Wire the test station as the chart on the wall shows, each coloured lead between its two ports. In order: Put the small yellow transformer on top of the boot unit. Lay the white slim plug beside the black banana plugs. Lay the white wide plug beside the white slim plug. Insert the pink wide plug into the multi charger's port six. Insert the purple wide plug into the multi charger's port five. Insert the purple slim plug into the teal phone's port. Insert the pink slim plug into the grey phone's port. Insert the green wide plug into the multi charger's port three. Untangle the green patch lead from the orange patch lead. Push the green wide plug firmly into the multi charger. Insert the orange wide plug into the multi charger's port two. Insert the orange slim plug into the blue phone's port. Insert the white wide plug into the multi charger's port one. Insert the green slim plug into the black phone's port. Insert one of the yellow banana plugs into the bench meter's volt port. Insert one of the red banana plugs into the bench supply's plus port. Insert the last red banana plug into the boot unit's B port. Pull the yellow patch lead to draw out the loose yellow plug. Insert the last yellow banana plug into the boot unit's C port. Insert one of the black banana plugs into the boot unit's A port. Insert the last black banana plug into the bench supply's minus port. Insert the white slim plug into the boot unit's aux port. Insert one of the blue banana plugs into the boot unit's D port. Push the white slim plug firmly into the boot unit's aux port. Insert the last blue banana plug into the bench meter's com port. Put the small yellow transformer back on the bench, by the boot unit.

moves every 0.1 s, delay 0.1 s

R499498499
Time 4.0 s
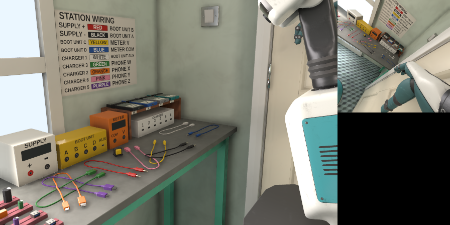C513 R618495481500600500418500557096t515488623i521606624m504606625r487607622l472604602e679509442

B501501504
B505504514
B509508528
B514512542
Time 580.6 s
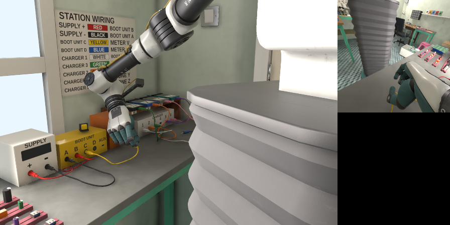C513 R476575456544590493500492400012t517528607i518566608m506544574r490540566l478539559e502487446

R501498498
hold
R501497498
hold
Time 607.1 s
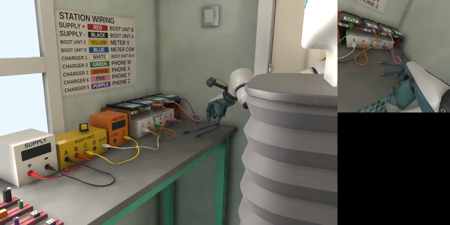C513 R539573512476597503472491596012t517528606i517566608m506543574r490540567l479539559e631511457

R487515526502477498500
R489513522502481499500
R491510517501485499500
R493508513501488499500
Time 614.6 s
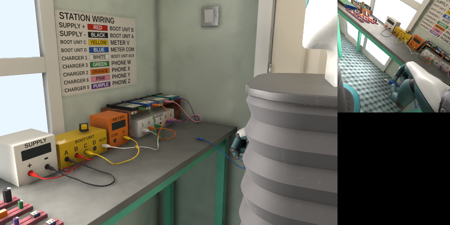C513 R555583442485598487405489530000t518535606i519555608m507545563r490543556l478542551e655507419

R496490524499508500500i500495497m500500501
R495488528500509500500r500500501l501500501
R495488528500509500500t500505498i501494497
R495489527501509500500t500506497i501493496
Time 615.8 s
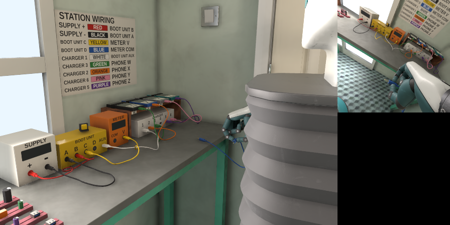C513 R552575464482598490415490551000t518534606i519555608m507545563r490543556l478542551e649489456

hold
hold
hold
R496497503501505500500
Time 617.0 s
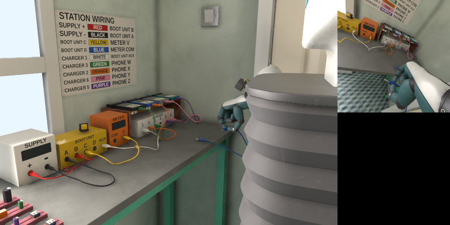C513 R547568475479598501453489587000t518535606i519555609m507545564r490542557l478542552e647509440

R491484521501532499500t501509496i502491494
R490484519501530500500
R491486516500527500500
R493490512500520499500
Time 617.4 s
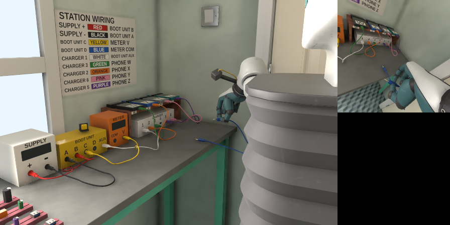C513 R544562483481598509492490599000t518535606i519554608m507545563r490543556l478542551e631526430

R494493509501513499500
Rt500506497i501493496
Rt500504498i501495497
R499498499500501500500m500500501
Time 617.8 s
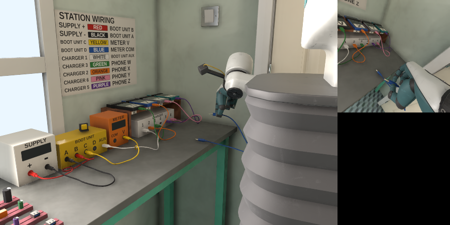C513 R542559487484598513512489599000t518535606i519555608m507545563r490543556l478542551e620533428

R499498499i500495497l500500501
Rr500500501
hold
hold
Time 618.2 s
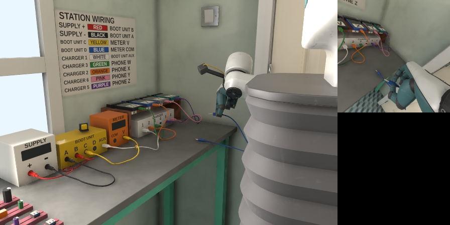C513 R542559487484598513513489599000t518535606i519555608m507545564r490543557l478542551e620533428

hold
R498499500
hold
hold
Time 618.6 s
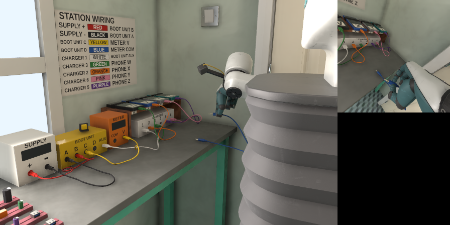C513 R542559487484598513513489599000t518535606i519555608m507545564r490543557l478542552e620533428

hold
R499499499
B502501508
B505503522
B509505538
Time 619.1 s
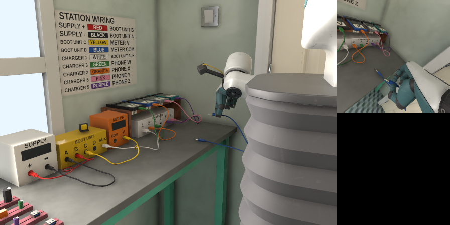C513 R541559487483598513512489599000t518535606i519555608m507545564r490543557l478542552e619533428

B513506551
B515508563
B516509569
B517510572
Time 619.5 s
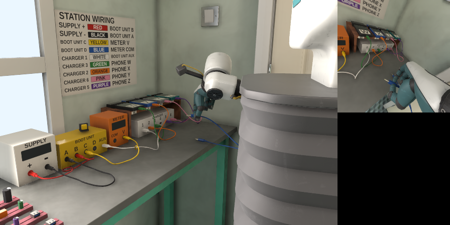C513 R518559481482598510498489599000t518535606i519555608m507545564r490543557l478542552e604533433

B517510572
B515509565
B514507556
B511505544
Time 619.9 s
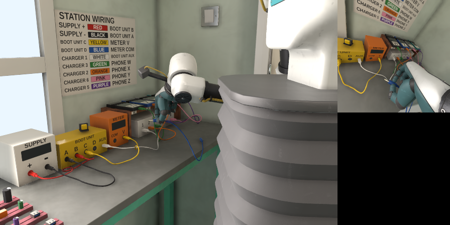C513 R488559466480598506478489597000t518535606i519555608m507545564r490543557l478542552e582533437

B507503529
B503502513
hold
hold
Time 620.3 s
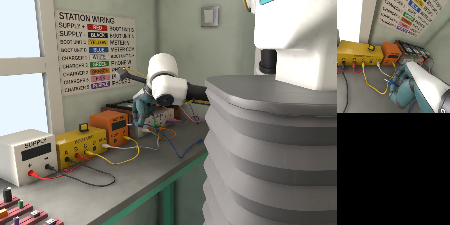C513 R475560457480598504469489594000t518535606i519555608m507545564r490543557l478542552e571533437

hold
hold
hold
R494504500500503500500
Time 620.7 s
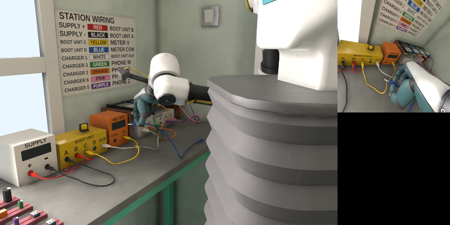C513 R476559457480598504469489594000t518535606i519555608m507545564r490543557l478542552e572533437

R489509501499507500500
R479518503496513500500
R471525506492517500500
R466531508489519500500
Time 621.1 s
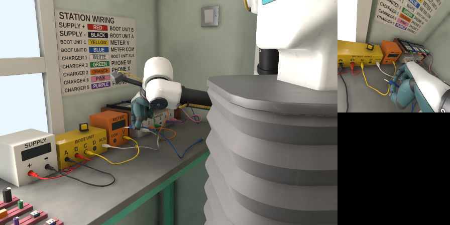C513 R472563458480598504477491597000t518535606i519555608m507545564r490543557l478542552e566536433

R465534510488518499500t500505498i501494496
R468532510490516499500t500506498i501493496r499500499
R472526511492514499500t500507497l500500499
R480518508495510499500t500508497i502492495m500500499
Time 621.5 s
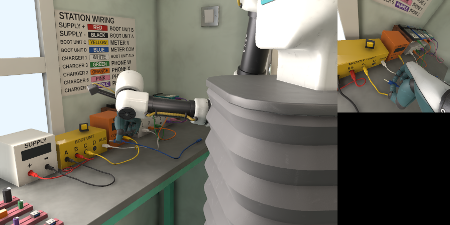C513 R459576461481598494501506600000t518535606i519554608m507545564r490543557l478542552e548538431

R487511505498507499500t500509496i502491494
R495505501
Rt500506497i501493495r500501499
Rt500504499i501495497
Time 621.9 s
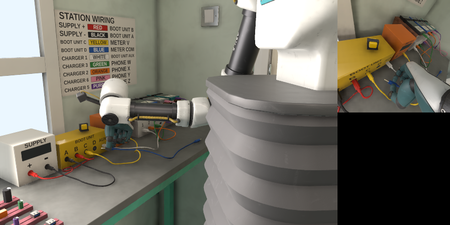C513 R453582463482598492512511599000t517535606i519555608m507545563r489543556l478542551e539537430

Rm500500501r501500500
Rr500499501l501500501
R499499500500501500500
R498499501500503500500
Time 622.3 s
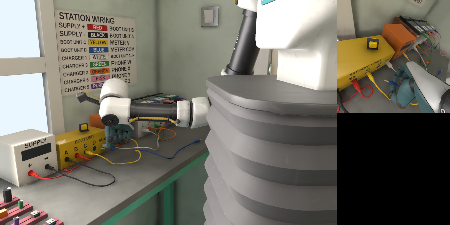C513 R453582463482598492512510599000t517535607i519555609m507545563r490543556l478542551e539537430

R496499502500508500500
R494499503500512500500
R493500503500516500500
R493500503500519500500
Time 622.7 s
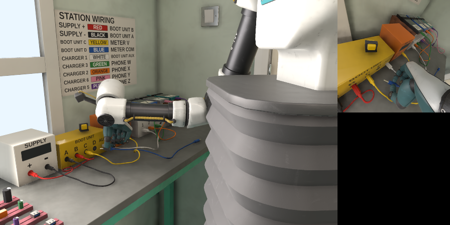C513 R452582464481598493520511597000t517535607i519555609m507545564r490542557l478542552e535537429

R493501502500520499500
R493501502500520499500
R493501502500518500500
R493501503500516500500
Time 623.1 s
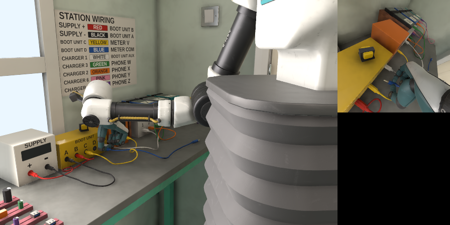C513 R449583466481598498545511589000t517535607i519555609m507545564r490542557l478542552e526535426

R494502503500512500500
R495503502
R497503501500502500500
hold
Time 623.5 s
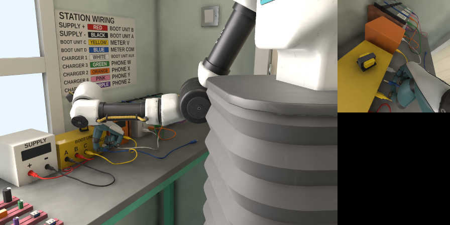C513 R446585467481598501559511580000t517534607i519555609m507545564r490542557l478542552e519533425

hold
hold
hold
R501498499
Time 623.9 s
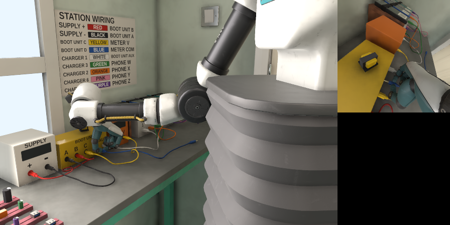C513 R445585468481598501559511580000t517534607i519555609m507545564r490542557l478542552e518532425

R502498499
hold
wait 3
Rt501505497m500500501
hold
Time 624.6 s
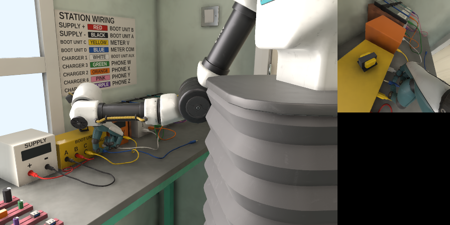C513 R446585467481598501559511580000t517534607i519555609m507545564r490542557l478542552e518533425

R500497500501502501500t501506497i501494496
R499497500502504503500m500500499
R498497500502504504500r500501499l500500499
R498498500
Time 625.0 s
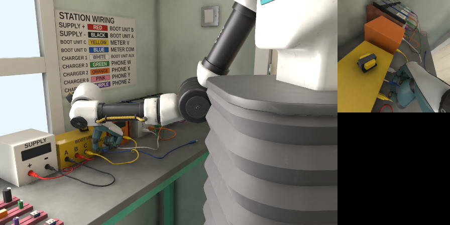C513 R445585468479598503561511579000t518535606i519555608m507545564r490542557l478542552e518532425

R498498501501501501500
R498498502
R497498502
R496498502
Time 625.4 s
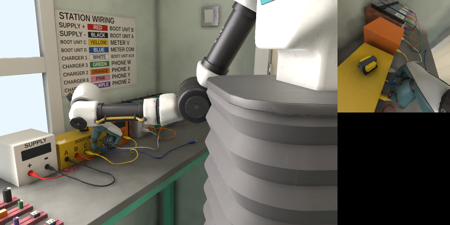C513 R444585468477597504562511578000t518535606i519555608m507545563r490543556l478542551e517532425

R496498502
R497498501t501506497i501493496m500500499
Rt502507497i502492496
Rt503509496i502491494
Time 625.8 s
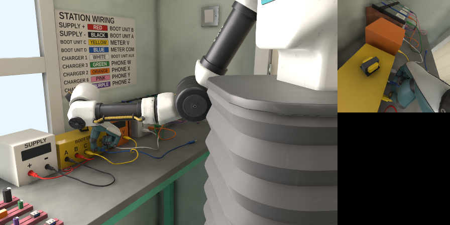C513 R444585469477597504562511577000t517535606i519555608m507545563r490543556l478542551e516532425

Rt503510496i502490494
Rt503511495i502488493
R499498500t503512494
R502498498i503488492
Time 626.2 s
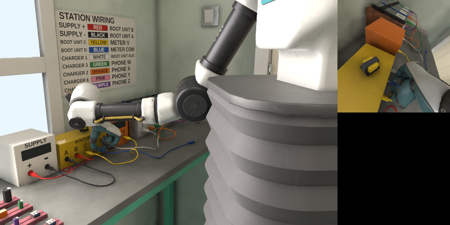C513 R443585469477597504562511577000t517535606i519555609m507545562r490543556l478542551e516532425

R503498497
R504498495500499500500
Rt502508496i502492495
R502499497t501505498i501494497
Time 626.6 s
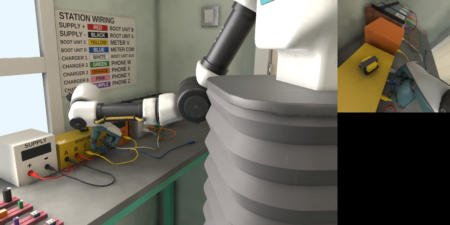C513 R444585468477597504562511578000t518535606i519554608m507545562r490543556l478542551e517532425

hold
hold
hold
hold
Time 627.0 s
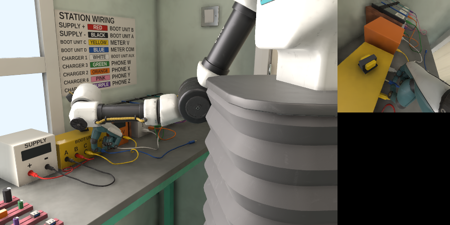C513 R444585468477597504561511578000t518535607i519554609m507545562r490543556l478542551e518533425

hold
hold
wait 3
R501498499501496501500
R502498499502493503500
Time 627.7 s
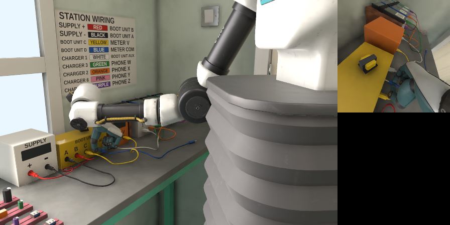C513 R444585468477597504561511578000t518535607i519554609m507545562r490543556l478542551e518533425

R503498499503492504500
R502497499503493504500i501495496
R501497500502495503500t500505498m500500501
R500498500
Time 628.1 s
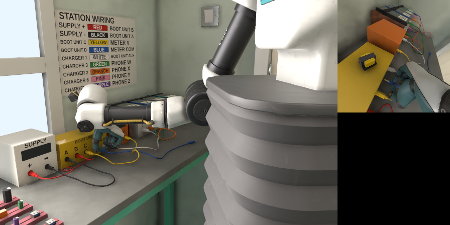C513 R445585468472596505553511584000t518535607i519555609m507545562r490543556l478542551e523535425

hold
hold
hold
R500499500
hold
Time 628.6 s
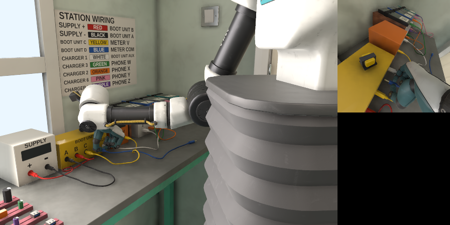C513 R445585468471596505551511585000t518535606i519555608m507545563r490543556l478542551e524535426

R499499500
R499499500
R499499500
R499499500
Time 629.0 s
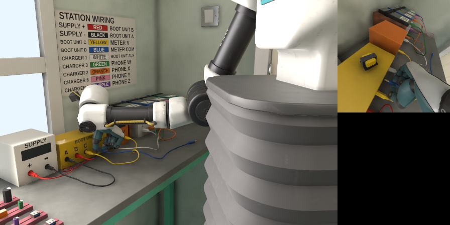C513 R444585468471596505551511585000t518535606i519555608m507545563r490543556l478542551e524535426

R498498500
R498498501
R498498501i501494497l500500501
R497499502t501506497i502493496
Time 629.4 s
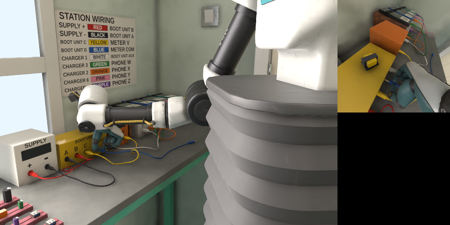C513 R444585469471596505552511585000t518535606i519555608m507545563r490543556l478542551e523534426

R497499502t501507497i502492496
Rt501508496i502492495l501500500
Rt501509496i501491494
Rt502510495i501490493m500500499
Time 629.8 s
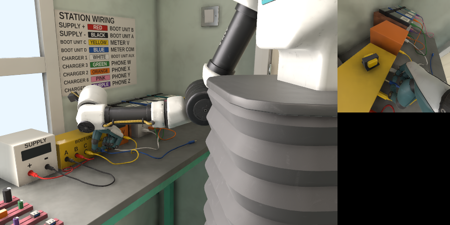C513 R443585469471596505552511585000t517535606i520554609m507545563r490543556l478542551e522534426

hold
Ri502490494
R501498499
R504498497501500500500
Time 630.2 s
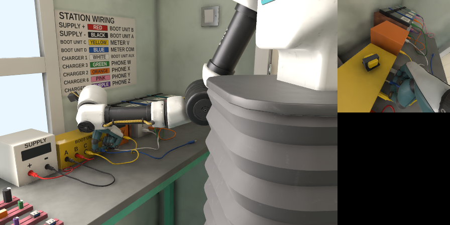C513 R443585469471596505552511585000t517535606i519554608m507545562r490543556l478542551e522534426

R504498496503502497500
R503499496506504493500t502509496i502492495
R501498496508505491500t501505498i501494497l500500499
R501498496508505491500i500495497
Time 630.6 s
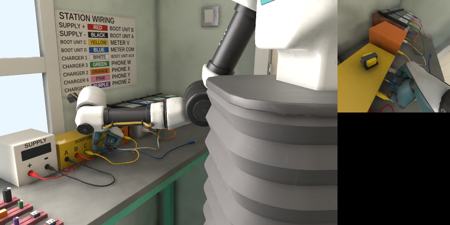C513 R444585469475596509554506584000t518535606i519554608m507545562r490543556l478542551e521534424

R500498497505503494500i500495497m500500501l501500500
R500498500t500505498l500500501
hold
hold
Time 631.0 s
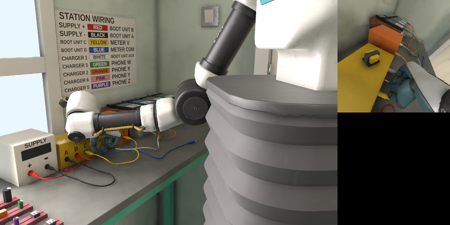C513 R445585468484597517557495582000t517535607i519555609m507545563r490543556l478542551e516533420

hold
hold
hold
hold
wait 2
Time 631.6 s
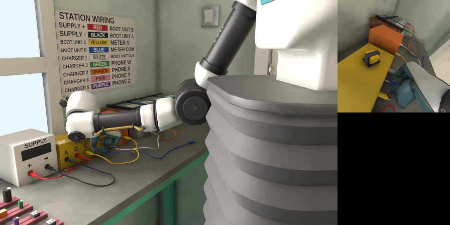C513 R445585468484597517557495582000t517535607i519555609m507545563r490543556l478542551e516533420

R500498499499500501500
R500498499497500502500
R500498500
hold
R499498501
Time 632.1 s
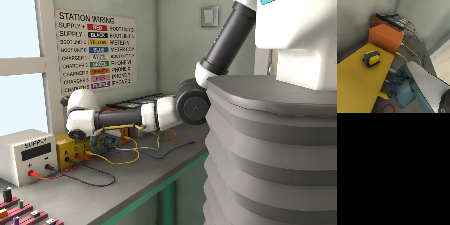C513 R444585468482597515557498582000t517535607i519555609m507545563r490543556l478542551e516533421

R498498501
R498498501
R499498501
R499498501
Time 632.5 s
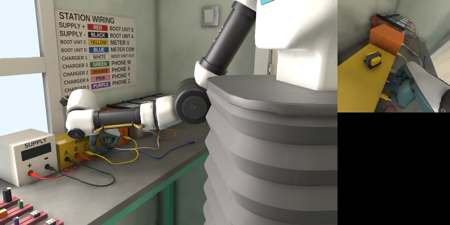C513 R444585469482597515557498582000t517535607i519555609m507545563r490543556l478542551e516532421

R498498501
hold
hold
Rt501506497i501493496l501500500
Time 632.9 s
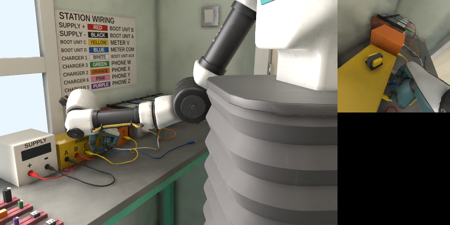C513 R443585470482597515557498582000t517535607i519555609m507545563r490543556l478542551e515532422

Rt501505498i501494497
Rt501506497i501493496
R499498501500501500500t502509495i502490494
R498498502500502500500t503513493i503487492
R496498503500503500500t503515492i503485490
R495498503500503500500t503516491i503484489
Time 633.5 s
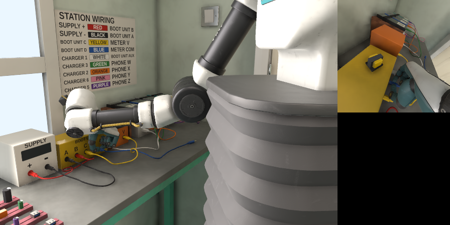C513 R443585470482597515559499581000t516535606i519555609m507545563r490543556l478542551e514531422

R494498504500503500500i504484489
R493499504501503500500t504516491m500500499
hold
hold
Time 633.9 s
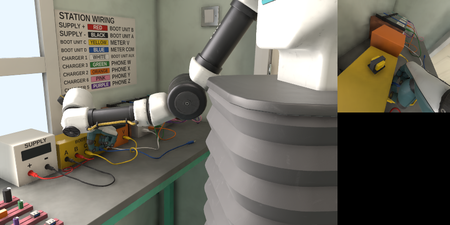C513 R441585471483597515561499579000t514536606i519555609m507545563r490543556l478542551e511530422

hold
R499499501t505512494i503488492
R501499499t502504498i501496498
R502499498500501500500t500499500i500501500
R504499496499500500500t500497500i500503500
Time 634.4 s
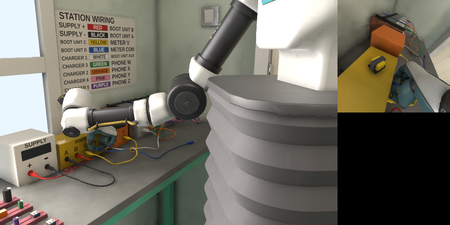C513 R441585471482597515561499579000t514535606i519555609m507545562r490543556l478542551e511530422

R510501491494497503500t500496500i500504500
R517502486490493505500
R515502488491494504500i499502500
Ri499502500m500500501
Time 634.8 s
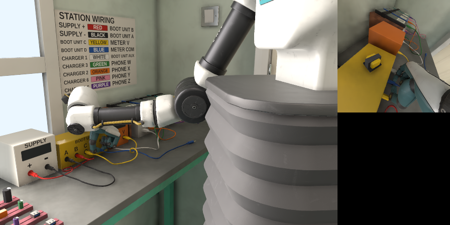C513 R444586468478597508558507581005t515532606i519559609m507545562r490543556l478542551e518533424

Rt501502500i500502499m500499505r500500503l500500503
Rt503505500i501493499m499499512r500497510l501497508
Ri501494499
Rt502504500i501494499
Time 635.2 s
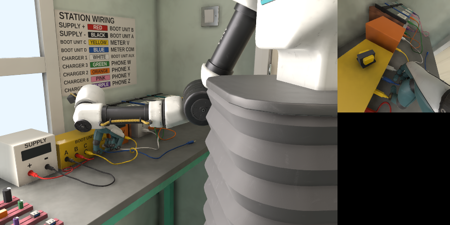C513 R446586467477597503556510582003t516533607i518559609m507543568r490542560l478541555e521534425

Ri500499499
Rt500502500
Rt500498499i500499499
Rt501505496i502492496m500500498r500500499l500501499
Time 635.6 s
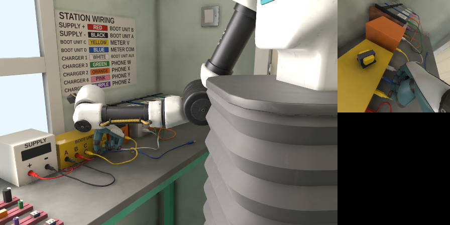C513 R446586467477597503556510582000t518537607i519555608m506544574r490540566l479539559e521534424

Rt501509494i502488493m500500497r500500497l501500497
Rt501507496i501491495m500500497l501500497
R499498500t501507497m500500497r500500497l501500497
Rt501508496i500491495m500500497r500500497l500500497
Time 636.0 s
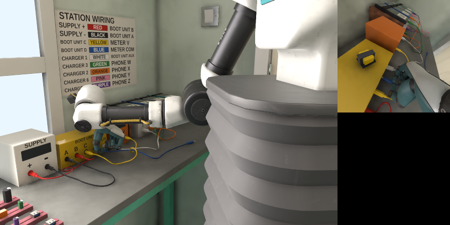C513 R446586467477597503556510582000t518537605i521552607m506544571r490540564l479539557e521534425

R496498501t501509496m500500497
R494498503500501500500t501511494i501489493m500500497r500500497l500500498
R492498504500502500500t502513493i502487492m500500497l500501498
R490497505500503501500t502515491i502485490m500500497r500501497
